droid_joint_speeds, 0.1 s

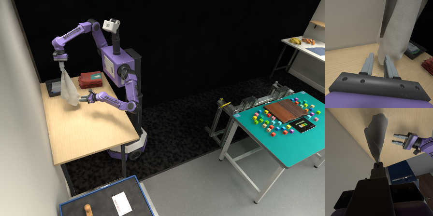R joints 167 -8 14 91 41 -74 146, 508 -53 1242, 14 28 -95, -90 44 -1, 2. L joints 28 61 110 135 -32 35 65, 432 47 975, 71 -64 -27, -67 -74 0, 31. Torso joints 809. Base. Camera 795 1629 2219, -48 -59 -65, -81 57 8

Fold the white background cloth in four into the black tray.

[0.00, 0.00, 0.00, 0.00, 0.00, 0.00, 0.00, 1.00, 0.16, -0.25, -0.07, -0.16, 0.09, 0.18, -0.15, 0.72, 0.000, 0.000, 0.000, 0.00]
